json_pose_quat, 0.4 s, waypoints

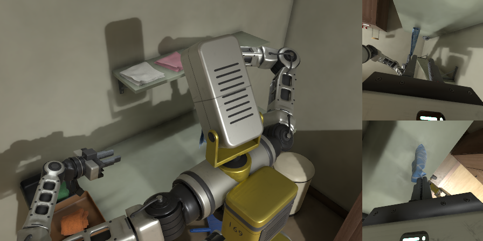R 355 -246 283, -3 -19 -98, -69 -70 16, 2. L 398 174 220, 9 -95 -31, 100 9 0, 30. Base. Camera -303 468 917, 61 -52 -60, -65 -76 0
{"right": {"position": [0.355, -0.246, 0.283], "rotation": [0.096, 0.923, -0.373, 0.020], "gripper": 0.002}, "left": {"position": [0.398, 0.174, 0.220], "rotation": [0.434, 0.546, 0.597, -0.397], "gripper": 0.030}, "base": [0.000, 0.000, 0.000]}

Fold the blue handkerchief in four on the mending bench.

{"right": {"position": [0.355, -0.245, 0.284], "rotation": [0.093, 0.922, -0.376, 0.021], "gripper": 0.005}, "left": {"position": [0.398, 0.173, 0.220]}}
